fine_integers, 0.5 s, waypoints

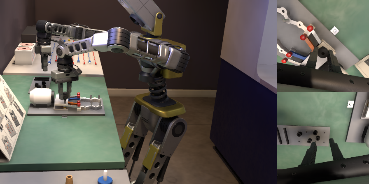R 439 -340 1032, 0 0 -100, 15 99 0, 35. L 447 -55 976, 0 0 -100, 100 9 0, 26. Base. Camera 1033 1367 1547, -54 -78 -33, -83 55 7
43934,-34033,103216,-2370,-31324,51,3520,44695,-5506,97626,21138,23228,59,2571,0,0,0

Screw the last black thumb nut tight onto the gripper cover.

43952,-34003,103232,-2368,-31324,53,3520,44689,-5475,96180,21108,23243,30,1509,-14,1,-3
